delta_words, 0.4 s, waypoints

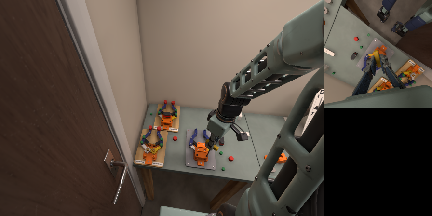R 210 577 338, 0 100 0, -73 0 -68, 14. Base. Camera 1536, 0 73 69, 100 0 0

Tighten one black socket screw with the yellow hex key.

R down 4 close 14 B500500500
